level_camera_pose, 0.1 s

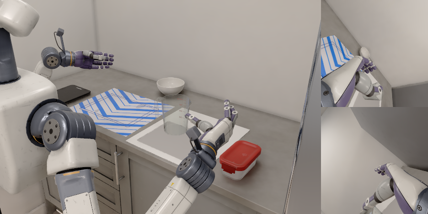R 132 418 847, -22 -14 97, 96 -23 19, 96, tips 15 -12 123, 21 106 124, 4 106 125, -13 107 122, -28 104 102. L -220 404 1319, 98 4 -20, -18 -26 -95, 55, tips 15 -12 124, 21 -80 125, 4 -83 125, -12 -83 122, -27 -81 110. Base. Camera 714, 0 43 90, 100 1 0
R533605462478486597596477519096t500500500i500500500m500500500r500500500l500500500 L445601580598504480482474405055t500500500i500500500m500500500r500500500l500500500 B500500500

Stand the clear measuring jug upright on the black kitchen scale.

L459607580595516473477478405037t500490500i500505500m500511500r500511500l500507499
